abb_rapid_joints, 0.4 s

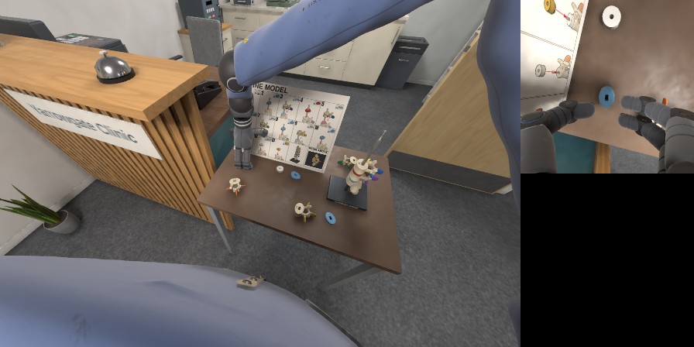R joints 118 -12 -113 102 -56 21 6, 549 299 47, 0 0 -100, -94 -33 0, 36, tips 0 -30 159, 15 28 160, -15 28 160. Torso joints 524. Base. Camera 125 33 574, 57 27 -78, 43 -90 0
MoveAbsJ [118.0,-12.0,-113.2,102.5,-56.0,20.7,6.0], vmax, fine, tool0;
g_MoveTo 35.8;
Set_thumb [0.0,-30.0,158.6];
Set_index [15.2,28.2,160.0];
Set_middle [-15.2,28.3,160.0];
Set_torso [524.1];
Set_base [0.0,0.0,0.0];

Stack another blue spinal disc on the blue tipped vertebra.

MoveAbsJ [117.6,-12.0,-113.4,102.5,-55.8,20.1,5.9], vmax, fine, tool0;
Set_thumb [0.0,-30.5,158.8];
Set_index [15.2,28.3,160.1];
Set_middle [-15.2,28.3,160.1];
